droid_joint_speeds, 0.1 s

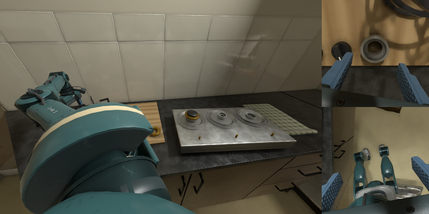R joints 140 21 -97 70 -48 115 -124, 403 -107 479, 0 0 -100, 0 -100 0, 110. L joints 95 124 -90 37 85 -90 -122, -109 797 99, 0 0 -100, -58 -82 0, 70. Torso joints 408. Base. Head 60 34. Camera 73 77 494, 41 72 -56, 87 -50 0

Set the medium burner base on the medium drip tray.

[0.00, 0.00, 0.00, 0.00, 0.00, 0.00, 0.00, 0.00, 0.16, 0.03, -0.16, 0.03, -0.03, 0.09, 0.01, 0.36, 0.000, 0.000, 0.000, 0.00, 0.00, 0.00]
